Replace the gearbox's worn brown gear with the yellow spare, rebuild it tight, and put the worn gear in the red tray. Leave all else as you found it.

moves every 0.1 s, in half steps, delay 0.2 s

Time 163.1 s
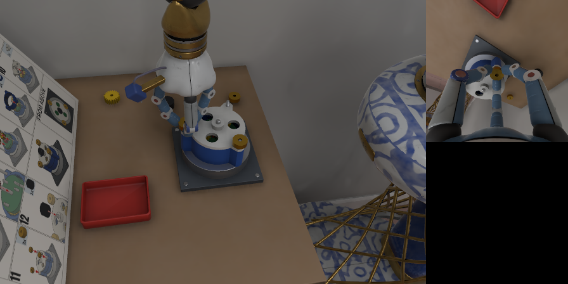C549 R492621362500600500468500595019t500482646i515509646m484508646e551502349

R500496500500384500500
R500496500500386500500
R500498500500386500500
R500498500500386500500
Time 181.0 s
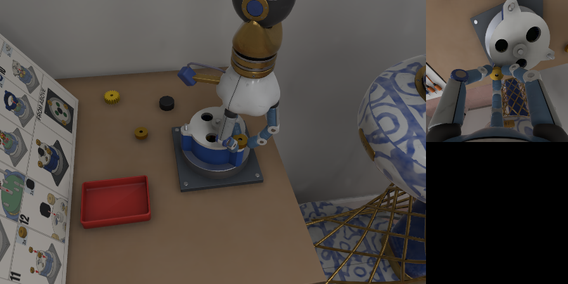C549 R515621354500600500555500584019t500482646i514509646m484509647e565495340

R500500500500384500500
R498500500500386500500
R500500500500384500500
R500500500500386500500
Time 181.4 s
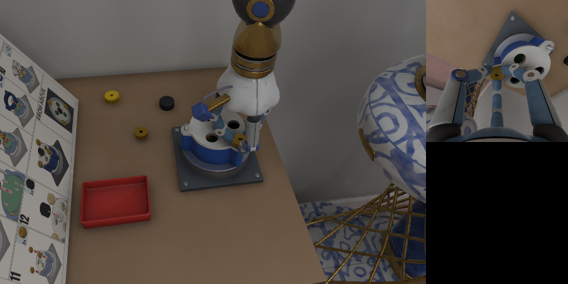C549 R515621354500600500480500598019t500482646i515509646m485509647e564492348

R500500500500386498500
R500500500500384498500
R500500500500384500500
R500500500500386500500
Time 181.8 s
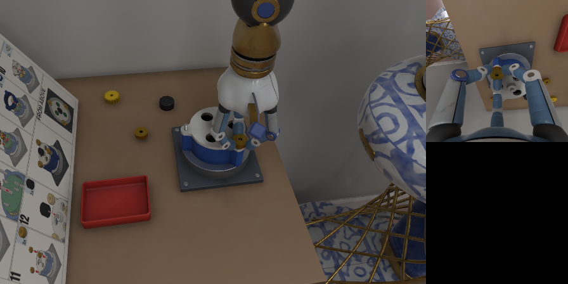C549 R515621354501600500407500536019t500482646i515509646m485510647e563492355

R500502500500386500500i488490494m514492493
R500502502500386500500
R500500502500386498500
R500502502502384498500
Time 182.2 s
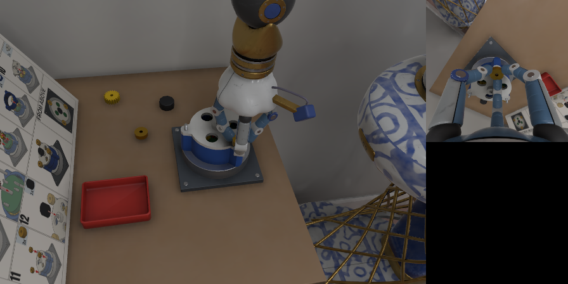C549 R515621353500600500413500450019t500482646i515509646m486510646e562491362

R500502502500386500500
R500502502500386500500
R500502502502386500500
R500502502502386498500i487490493m512490493
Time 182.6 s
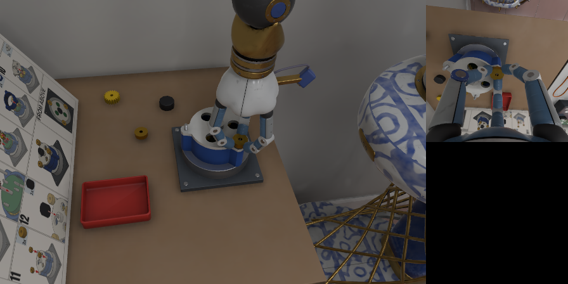C549 R515621353500600500485500401019t500482646i516509647m486510647e561492369

R500502502500386498500
R500502502500386500500
R500502502500386500500
R500504502500384498500
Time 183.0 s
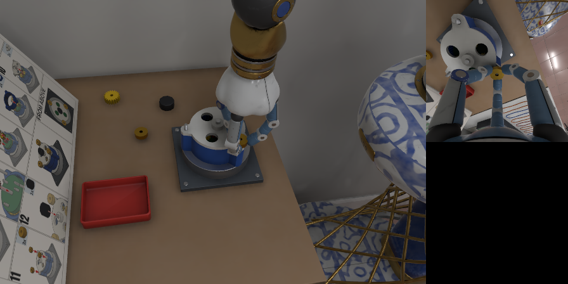C549 R515621353500600500559500419019t500482646i515509647m486510647e559493376

R500504502500386498500
R500502502500384500500
R500504502500408500500t500505498i494494497m507496497
R498504502500452500500t500501500i500499500m501500500
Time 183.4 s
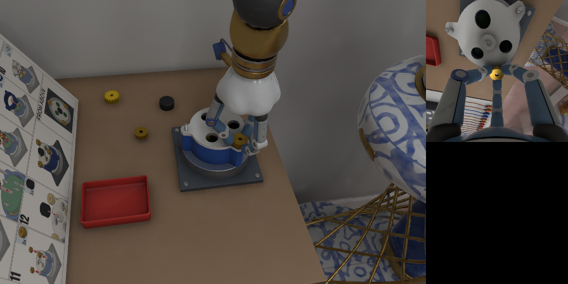C549 R515621353500600500600500506019t500482646i515509647m485509647e558496385

R500504500500510500500t500499500i501500500m500501500
R500504500500570500500t500498500i502500500m500501500
R500502500500606500500t500498500i502501500m499500500
R500500500500616500500t500498500i502502500m498500500
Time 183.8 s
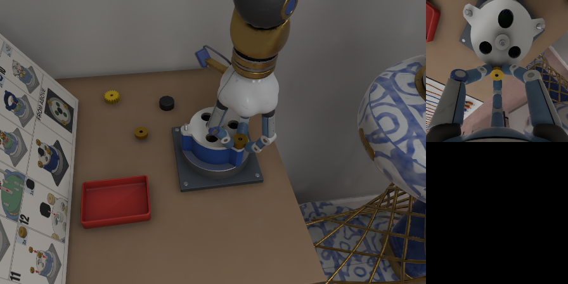C549 R515621353499600500597501523022t500481647i516509647m484511647e558497388

R500498500500618500500t500498500i503502500m497500499
R500498500500618500500
R500500500500616502500
R500500500500616502500m499501500
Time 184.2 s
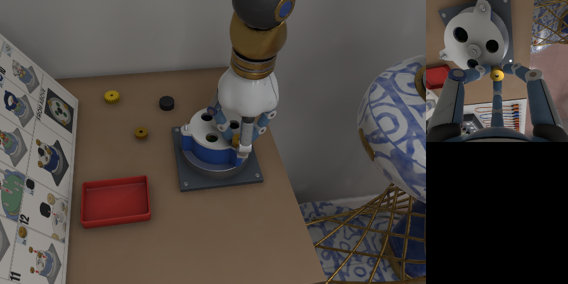C549 R515621353500600500580500439028t500478647i519511647m481511647e559494380

R500498500500616500500
R500498500500616500500t500499500m499500500
R500498500500614500500
R500500500500614500500
